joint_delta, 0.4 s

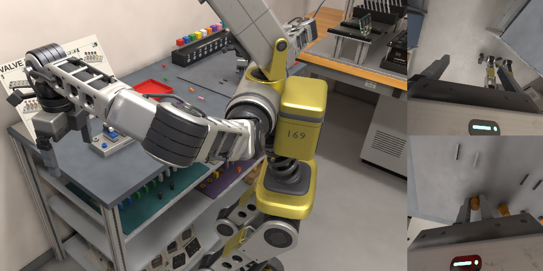R joints 80 109 -99 90 -86 72 -31, 224 -623 31, 0 0 -100, 19 -98 0, 21. L joints -14 124 28 95 124 -96 20, 385 383 317, 0 0 -100, 0 -100 0, 110. Torso joints 384. Base. Camera -65 878 805, 24 -77 -59, -95 -30 1

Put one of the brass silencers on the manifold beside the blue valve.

R499505603554491600447494 L499501500499500500500500 B500500500
